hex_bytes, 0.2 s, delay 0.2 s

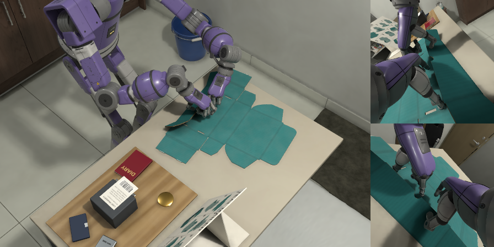R 27 1414 1190, -4 100 1, 95 4 -31, 33, tips 16 13 107, 16 78 108, 6 44 75, -10 40 66. L 88 1434 1265, 2 100 -1, 49 0 87, 70, tips 14 11 123, 13 -103 124, 6 -43 72, -10 -41 64. Base. Camera 2246, -2 78 63, 100 3 0

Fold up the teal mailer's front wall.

7F580B801800800800D3380580C7FD8008008008008008008008008008008008008008008006F77FE7DB8067FD8218058008007EC8008007E2800800800
